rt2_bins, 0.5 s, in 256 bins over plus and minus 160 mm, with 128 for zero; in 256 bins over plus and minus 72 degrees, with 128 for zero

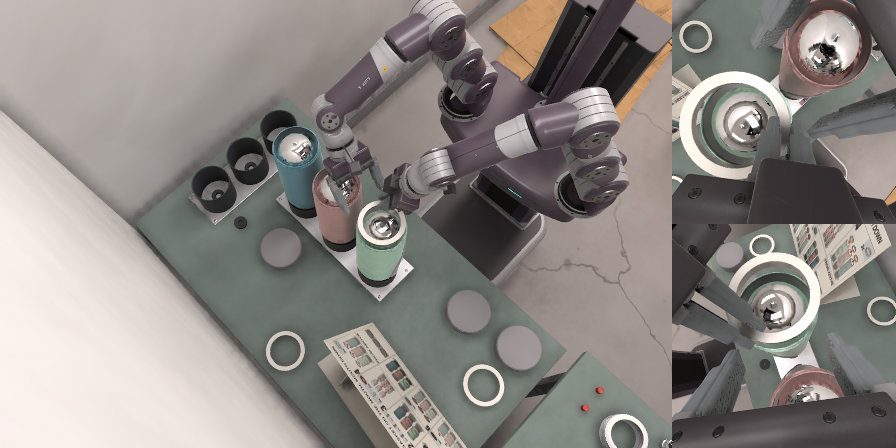R 471 -157 410, 11 55 -83, 98 -20 0, 88. L 442 -111 402, 25 -34 -91, -81 -59 -1, 12. Base. Camera 830 188 1574, -22 -27 -94, -71 70 -4

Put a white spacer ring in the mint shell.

0 128 128 128 128 128 128 17 125 127 116 128 128 128 255 128 128 128
